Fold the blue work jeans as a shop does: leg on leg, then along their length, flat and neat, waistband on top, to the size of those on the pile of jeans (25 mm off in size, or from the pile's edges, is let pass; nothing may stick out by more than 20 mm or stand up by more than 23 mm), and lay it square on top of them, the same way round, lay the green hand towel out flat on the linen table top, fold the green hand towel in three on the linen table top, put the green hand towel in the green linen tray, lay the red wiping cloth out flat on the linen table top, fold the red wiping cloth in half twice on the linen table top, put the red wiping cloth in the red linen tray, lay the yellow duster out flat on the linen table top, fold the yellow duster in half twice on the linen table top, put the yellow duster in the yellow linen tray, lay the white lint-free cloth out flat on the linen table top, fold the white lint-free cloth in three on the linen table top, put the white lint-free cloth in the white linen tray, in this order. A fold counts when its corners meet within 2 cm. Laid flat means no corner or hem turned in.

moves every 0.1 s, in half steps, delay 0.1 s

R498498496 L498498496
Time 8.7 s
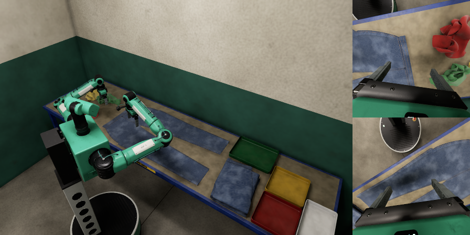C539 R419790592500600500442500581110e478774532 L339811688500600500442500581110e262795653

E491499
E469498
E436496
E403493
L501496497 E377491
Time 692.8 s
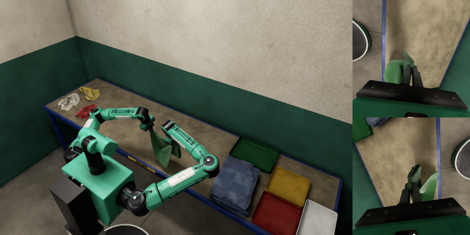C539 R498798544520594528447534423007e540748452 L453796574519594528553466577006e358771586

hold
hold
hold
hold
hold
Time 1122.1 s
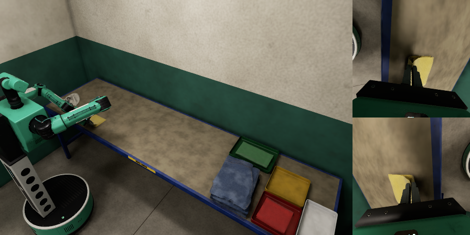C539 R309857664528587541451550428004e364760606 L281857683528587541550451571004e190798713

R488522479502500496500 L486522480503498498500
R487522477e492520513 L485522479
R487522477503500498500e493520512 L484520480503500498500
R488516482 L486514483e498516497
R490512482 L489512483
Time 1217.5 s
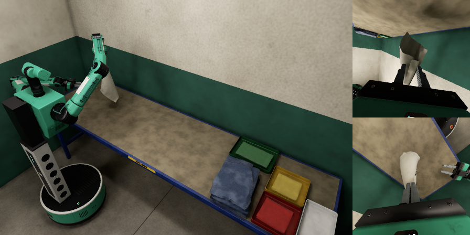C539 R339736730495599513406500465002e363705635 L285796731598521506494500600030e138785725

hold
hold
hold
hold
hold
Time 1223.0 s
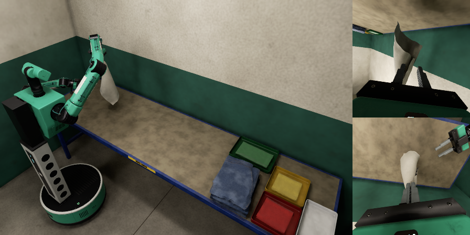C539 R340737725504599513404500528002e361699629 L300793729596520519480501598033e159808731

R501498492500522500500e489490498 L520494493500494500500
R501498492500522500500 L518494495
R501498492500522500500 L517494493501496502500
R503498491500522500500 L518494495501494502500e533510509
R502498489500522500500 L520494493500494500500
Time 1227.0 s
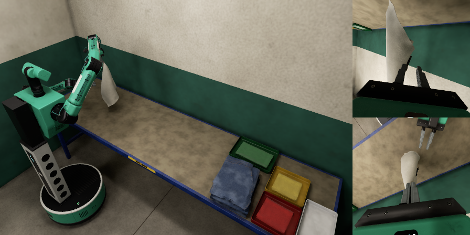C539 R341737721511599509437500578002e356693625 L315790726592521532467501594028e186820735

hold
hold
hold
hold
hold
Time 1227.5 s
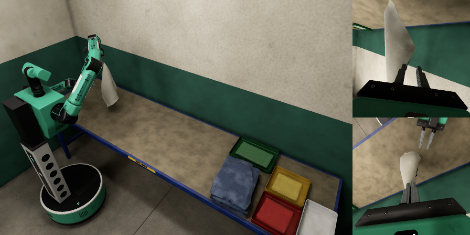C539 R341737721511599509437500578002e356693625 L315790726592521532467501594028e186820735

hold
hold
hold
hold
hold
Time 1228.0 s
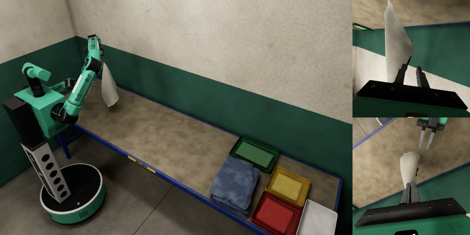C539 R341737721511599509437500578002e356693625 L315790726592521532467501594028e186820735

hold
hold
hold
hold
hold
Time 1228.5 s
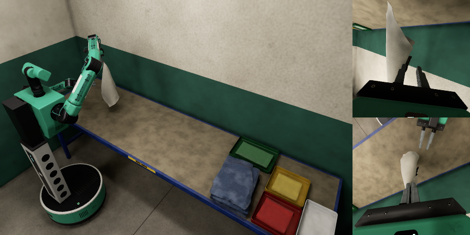C539 R341737721511599509437500578002e356693625 L315790726592521532467501594028e186820735

hold
hold
hold
L506500501503508500500
L512500506503516500503
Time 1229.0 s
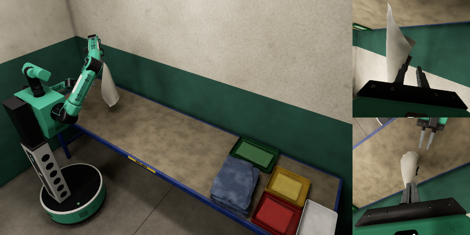C539 R341737721511599509437500578002e356693625 L315790726593521531468501595028e186820735

L516498513500522500500
L519498516500528500500
R500498497500502500500 L520498518500530500500
L521496517500530500496
L528496515500530500500
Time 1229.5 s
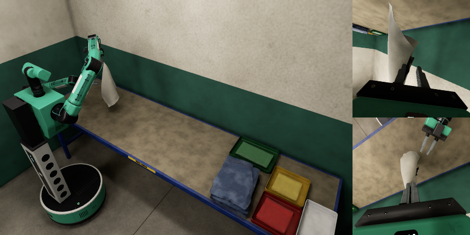C539 R341737721511599509438500578002e356693625 L320790731597521509490500600028e181810739

L533498516500528500500
R501498494 L539498517500528500500
L540498516500528500500
L534498513500522500500
L523498506500516500503
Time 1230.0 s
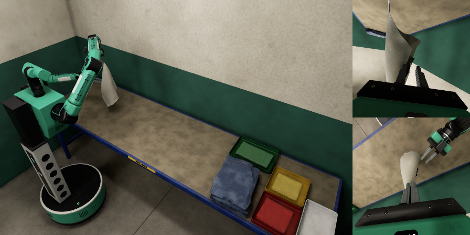C539 R341737721511599509438500578002e356693625 L330790736597521484516500599024e184794746

L512496499500510500500
hold
L501498494500500500495
L501498494
hold
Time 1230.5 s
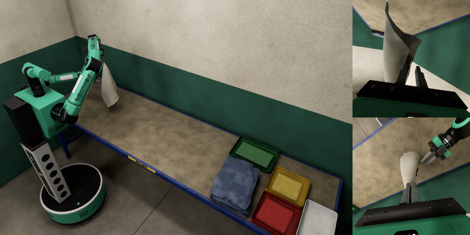C539 R341736721511599509438500578002e356693625 L332790737595521479522501598022e188795747

hold
hold
hold
hold
hold
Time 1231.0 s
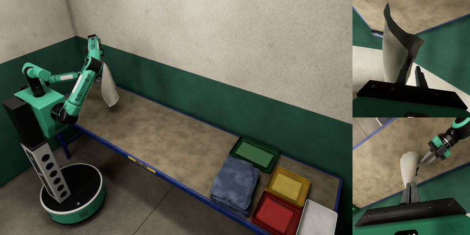C539 R341737721511599509438500578002e356693625 L332790737595521479522501598022e188795747

hold
hold
hold
hold
L507502495
L514504495500500500503e517500503
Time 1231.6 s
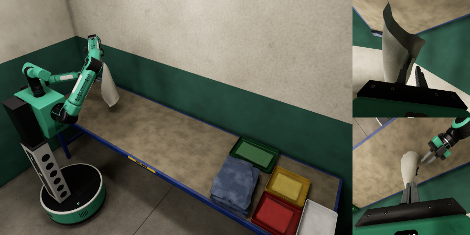C539 R341737721511599509438500578002e356693625 L332790737596521479522501598022e188795747

L523506494e524502503
L527508493502500499496e530506501
L529510492
L529508492
L529504492
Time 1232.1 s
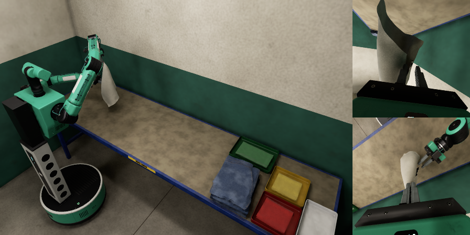C539 R341737721511599509438500578002e356693625 L339792736596520479522500598021e193796747

L529504492
L523502491
L516502491500500500503
L507500495500500500503
L502498496500500500496
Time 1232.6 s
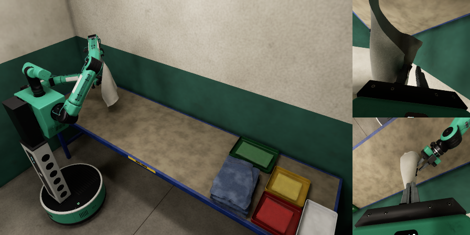C539 R341737721511599509438500578002e356693625 L345794735596520478522500598024e200797747

hold
hold
L500498497
hold
hold
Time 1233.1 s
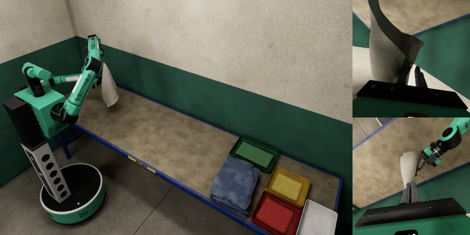C539 R341737721511599509438500578002e356693625 L345794735596520478522500598020e200797747

hold
hold
hold
hold
hold
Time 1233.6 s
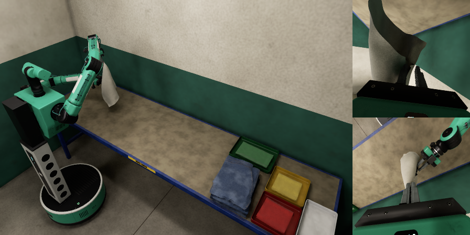C539 R341737721511599509438500578002e356693625 L345794735596520478522500598020e200797747

hold
hold
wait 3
L504498495
L507500493500500500497
L507500493500500500507
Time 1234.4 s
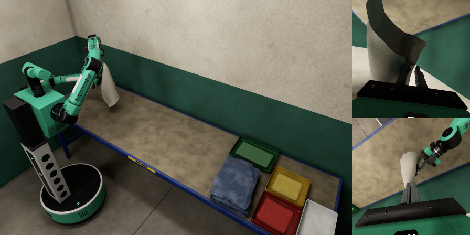C539 R341737721511599509438500578002e356693625 L345794735596520478522500598020e201797747

L505498494
hold
L499498496
L499498496501500502492
hold
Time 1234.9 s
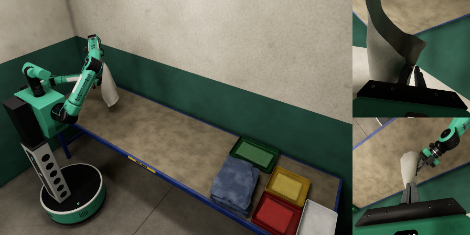C539 R341737721511599509438500578002e356693625 L346794734596520478522501598017e202797747

L500498497500500500500
hold
hold
hold
L499496496500500500495
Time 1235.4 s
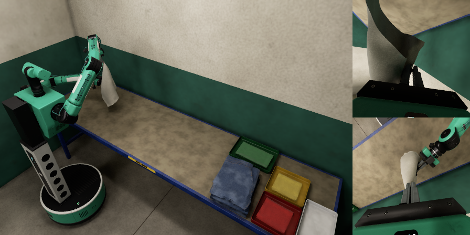C539 R341737721511599509438500578002e356693625 L346794734595521478522501598009e202797748

hold
hold
hold
hold
hold
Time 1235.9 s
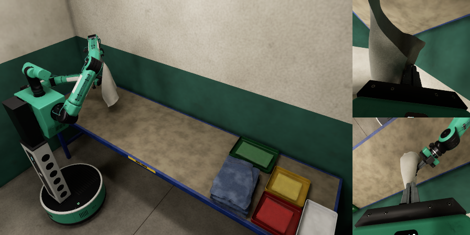C539 R341737721511599509438500578002e356693625 L346794734595521478522501598002e202796748

hold
hold
hold
hold
hold
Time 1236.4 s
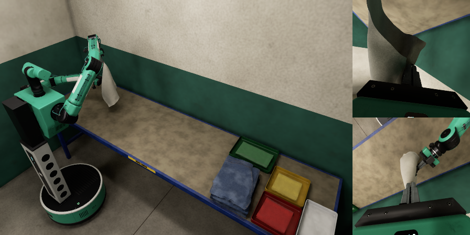C539 R341737721511599509438500578002e356693625 L346794734595521478522501598002e202796748

hold
hold
hold
hold
hold
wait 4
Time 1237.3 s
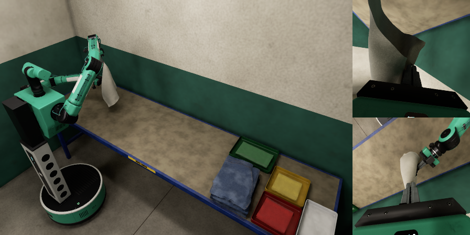C539 R341737721511599509438500578002e356693625 L346794734595521478522501598002e202796748

hold
hold
hold
hold
hold
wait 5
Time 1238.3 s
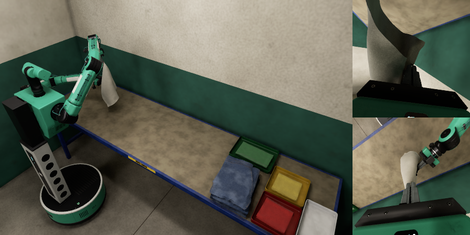C539 R341737721511599509438500578002e356693625 L346794734595521478522501598002e202796748

hold
hold
hold
hold
hold
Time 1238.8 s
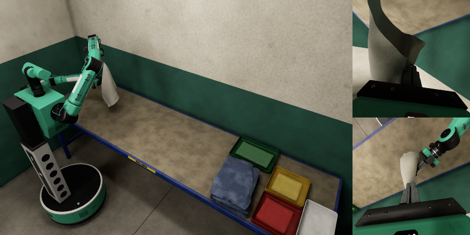C539 R341737721511599509438500578002e356693625 L346794734595521478522501598002e202796748

hold
hold
hold
hold
hold
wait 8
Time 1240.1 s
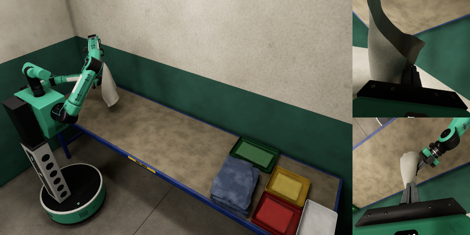C539 R341737721511599509438500578002e356693625 L346794734595521478522501598002e202796748

hold
hold
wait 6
R511500502504500502500 L499494508506500505500
R523502506507500507500 L496490522514498510500
R537504508511500512500 L496486532520498515500
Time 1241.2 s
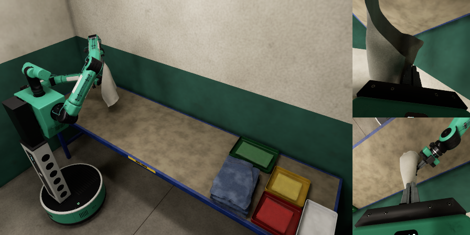C539 R343737721510599510438498578002e357693625 L346793736595523479522498598002e202795748

R545504512515500514500 L495484538523498518500e506450513
R545504512515500514500e536524489 L494482543524498520500e508446511
R544504513515500514500e535524490 L492480545524498520500
R542506515516500513500e537528494 L491478543524498520500
R542508515516500513500e538532495 L493478542524498520500
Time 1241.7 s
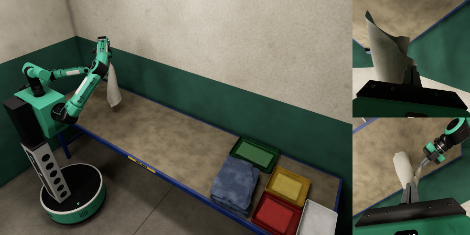C539 R354739726497597522439480577002e366698622 L344789747590543488522481596002e203783751

R542510515515500514500e535532498 L494476541525498522500
R541512517515498514500e534534500 L496476539524498520500
R541512517515500514500e533536502 L496472539524498520500
R540512519515500514500e529538504 L496472539524498520500
R538514520515500514500e528540505 L496472537525498519500
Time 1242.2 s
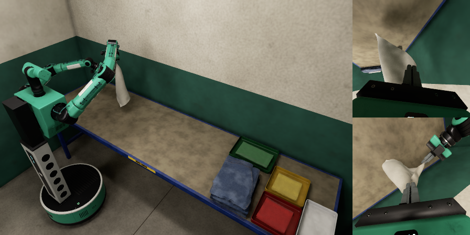C539 R366742731485592535443463573002e376706619 L343783759580560500526465590002e207770752

R538516523516500516500e527540508 L498470536525498519500
R536516524516500516500 L500470534524496520500
R536516524515500514500 L500468534524496520500
R536516524514500512500 L501470533524498520500
R534518525516500513500 L501466533527498521500
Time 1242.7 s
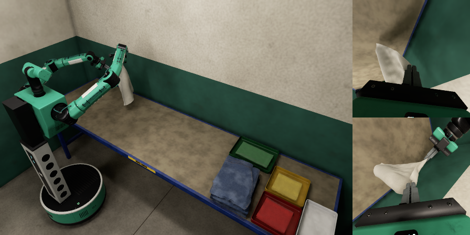C539 R376747738472584547449446567002e383716620 L343775769567572517532451581002e214758751

R531520527516500513500 L503468532525498519500
R531522527515500514500 L503466532524498520500
R529520528515500514500 L505466531524498520500
R528520529515500514500 L506464530525498519500
R528522529515500514500 L505464528525498519500
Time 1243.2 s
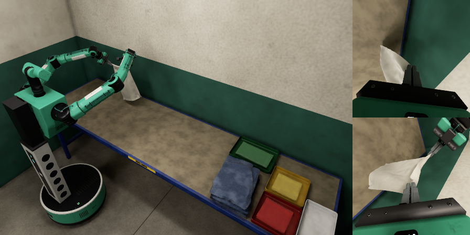C539 R385753746462573557457431558002e388728623 L344767779553577535541441569002e224747748

R527520528515500514500 L504464527524498520500
R520516522512500511500e502552530 L505470521519498516500e538468481
R513512515509500509500e499544527 L503476515515498511500
R505506507505500504500 L497486507
hold
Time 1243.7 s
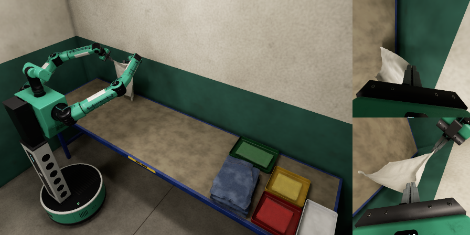C539 R392758752454562564464421550002e390740628 L346760785541577549549436559002e233738743

hold
hold
hold
hold
R496496501
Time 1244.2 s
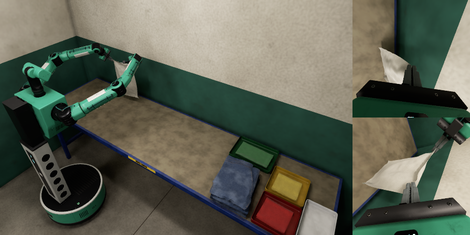C539 R392758752455562564464421550002e390741628 L346760785541577549549436559002e233738743

hold
R494496499
hold
hold
hold
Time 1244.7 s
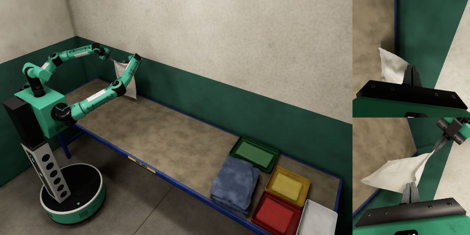C539 R391757753455562564464421550002e390741629 L346760785541577549549436559002e233738743

hold
hold
hold
hold
hold
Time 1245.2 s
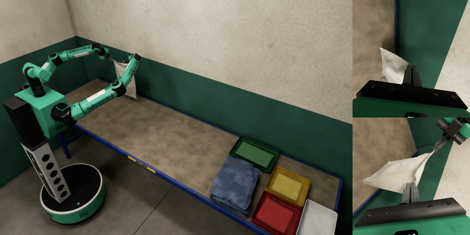C539 R391757753455562564464421550002e390741629 L346760785541577549549436559002e233738743

hold
hold
hold
hold
hold
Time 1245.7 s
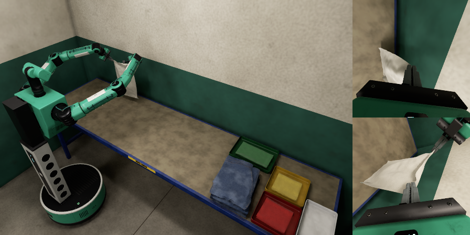C539 R391757753455562564464421550002e390741629 L346760785541577549549436559002e233738743

hold
hold
hold
hold
hold
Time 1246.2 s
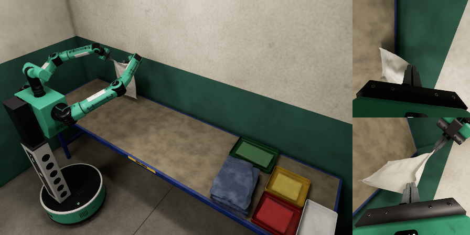C539 R391757753455562564464421550002e390741629 L346760785541577549549436559002e233738743

R497504500 L500502500
R500512503 L501506504
R503520505 L502510506502500499500
R503524505501500502500 L503512508
R503524505 L503512508502500499500
R506522505 L503512508
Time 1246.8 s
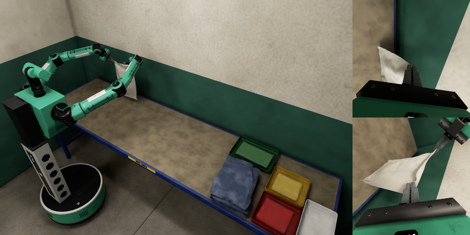C539 R392762754454561564464421550002e390743630 L347762786542576549548435559002e234739743

R505524507 L503514508502500499500
R502526506 L503514508
R503524505 L503512508502500499500
R506522505e495530521 L502510506
R505524507503500500500e493530522 L502510506502500499500
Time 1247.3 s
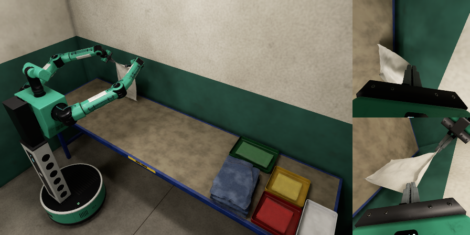C539 R394769756454561565465421550002e390748632 L349766789542576550548434558002e235742743

R503526505e490524521 L503512508
R503524505e489520522 L503516508502500499500e513514498
R502518506e489516522 L503510508e510506500
R501516504 L501508504e510506500
R501514502 L500508503
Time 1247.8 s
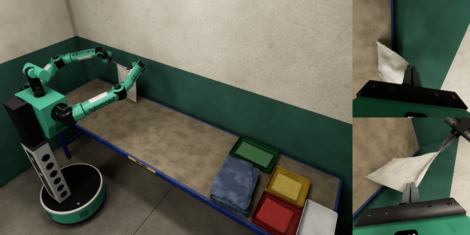C539 R396775759454560565465420549002e389753635 L350770792543575551547433558002e236743743

R502508499
hold
hold
hold
hold
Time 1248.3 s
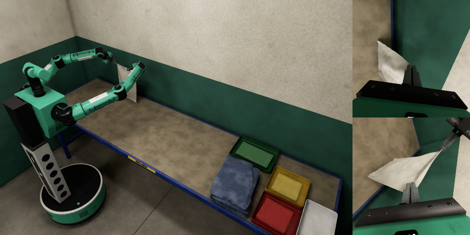C539 R397778759454560565465420549002e389754636 L350771792543575551547433558002e236744744

hold
L496498498
L494498499
hold
hold
hold
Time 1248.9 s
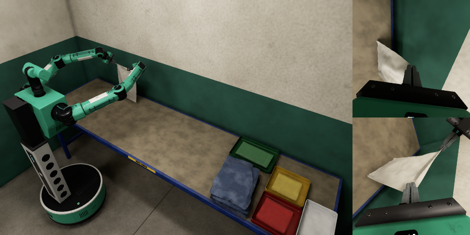C539 R397778759454560565465420549002e389754636 L350771792543575551547433558002e236744744

hold
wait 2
R497500495 L495502496
R495506493 L494508495
R494510492 L493512493
R491512491 L491514491
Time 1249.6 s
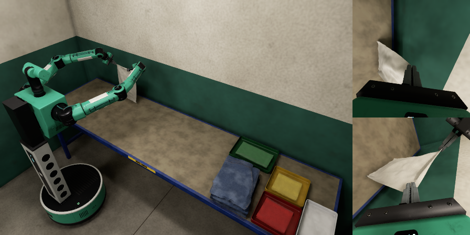C539 R396779759454560565465420549002e389755635 L350772792543575551547433558002e235744744

R489514488 L490514490
R491514487 L490514490
R490512485 L491514487
R489510484 L489512484
R489510484 L489510484
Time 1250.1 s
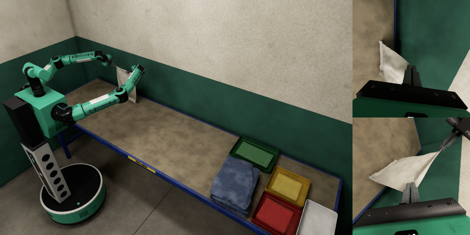C539 R394783756454560565465420549002e392757631 L348777789543574551547433558002e233746745

R489510484 L487510485
R489508488 L489508488
R493504490 L491504491
hold
L496500498
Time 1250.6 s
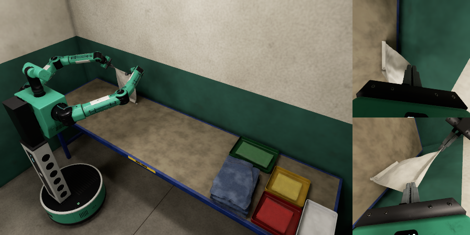C539 R392786753454560565465420549002e395758626 L346779786543574551547433557002e230747746

hold
hold
hold
hold
hold
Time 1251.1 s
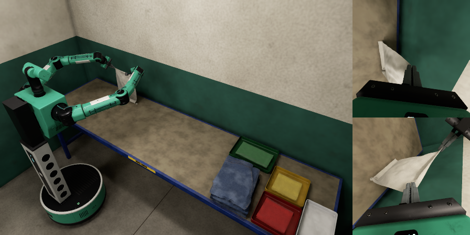C539 R392786753454560565465420549002e395758626 L346779786543575551547433558002e230747746

hold
hold
R495492496 L495492496
R494484492 L494486492
R493480490 L493482490
R494482492 L493484493
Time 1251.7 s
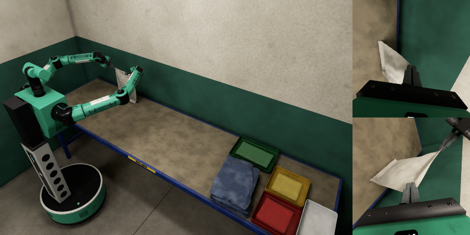C539 R392784752454560565465420549002e395757625 L345778785543575551547433558002e229747746

R497488495 L495490496
hold
hold
hold
hold
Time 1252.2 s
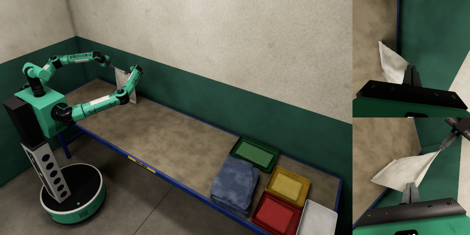C539 R392782752454560565465420549002e396756625 L345776785543575551547433558002e229746746

B495500500
B482500500
B467500501
B454500501
B446500501
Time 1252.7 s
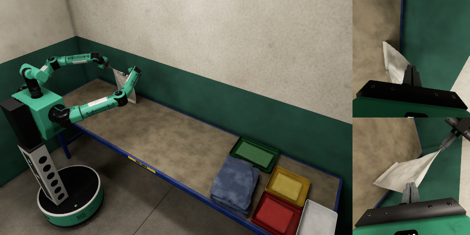C539 R388783747453560565465420549002e392756618 L342778780542575551548434558002e224746740

B444499501
B447499502
B455500501
B467500501
B482500500
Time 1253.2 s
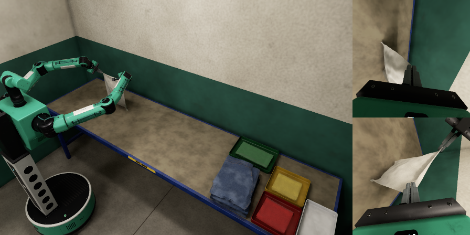C539 R370782722454560565465420548002e376757597 L323776754543574552547433558002e208746717

hold
hold
hold
hold
hold
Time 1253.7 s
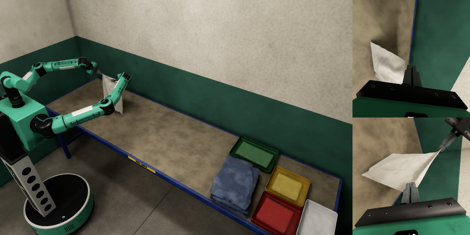C539 R369783721453560565465420549002e373757594 L322777754542575551547434558002e206746714

hold
hold
hold
hold
hold
